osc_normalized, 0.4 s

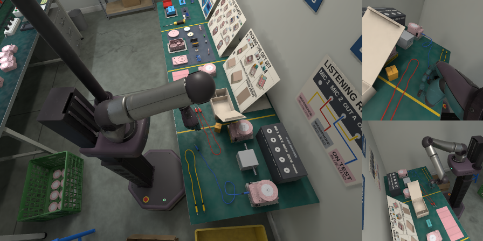R 376 136 99, 26 8 -96, 30 -95 0, 0, tips 17 37 106, 19 57 108, 6 44 74, -10 40 66, -22 39 59. Base. Camera 402 -338 997, -12 49 -87, 99 4 -11

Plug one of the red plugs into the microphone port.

[-0.054, 0.356, -0.054, -0.056, 0.146, 0.022, 1.00, 0.000, 0.000, 0.000, 0.000, 0.000, 0.000, 0.000, 0.000, 0.000, 0.000, 0.000, 0.000, 0.000, 0.000, 0.000, 0.000, 0.000, 0.000]
